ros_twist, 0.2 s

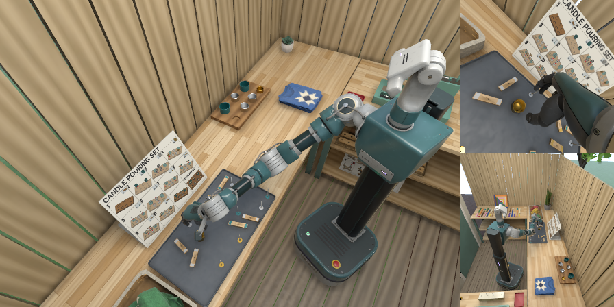R 707 -272 123, -1 1 -100, 51 -86 -1, 55, tips 15 12 125, 24 82 125, 6 82 125, -10 40 66, -21 39 60. Base. Camera 809 226 1187, -31 -53 -79, -82 58 -6

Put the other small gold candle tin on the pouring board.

twist: {linear: {x: 0.024, y: 0.015, z: -0.020}, angular: {x: 0.00, y: 0.00, z: 0.00}}
gripper: {position: 0.055}
thumb: {thumb_x: 0.000, thumb_y: 0.000, thumb_z: 0.000}
index: {index_x: 0.000, index_y: 0.000, index_z: 0.000}
middle: {middle_x: 0.000, middle_y: 0.000, middle_z: 0.000}
ring: {ring_x: 0.000, ring_y: 0.000, ring_z: 0.000}
little: {little_x: 0.000, little_y: 0.000, little_z: 0.000}
cmd_vel: {linear: {x: 0.000, y: 0.000}, angular: {z: 0.00}}
